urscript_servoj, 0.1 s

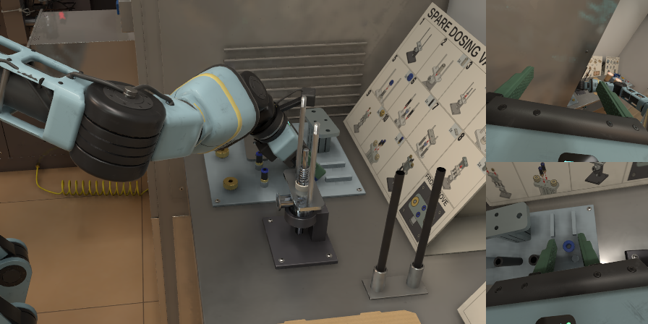R joints 86 42 -90 85 -147 52 70, 656 -277 33, 67 -6 -74, -9 -100 0, 38. L joints 64 117 -4 142 -40 17 1, 332 212 547, 70 -70 -14, -70 -71 7, 110. Torso joints 467. Base. Camera 210 -1063 646, 30 77 -56, 93 -35 2
servoj([1.5067, 0.7296, -1.5643, 1.4791, -2.5586, 0.9088, 1.2133]) # right
rq_move(167) # right
servoj([1.1243, 2.0398, -0.0762, 2.4840, -0.7006, 0.2981, 0.0154]) # left
rq_move(0) # left
set_torso([0.467])
set_base([0.000, 0.000, 0.0000])

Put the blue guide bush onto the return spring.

servoj([1.4803, 0.7168, -1.5634, 1.4527, -2.5849, 0.8859, 1.2251]) # right
servoj([1.1259, 2.0394, -0.0771, 2.4840, -0.7004, 0.2988, 0.0153]) # left
set_base([0.000, 0.000, 0.0001])
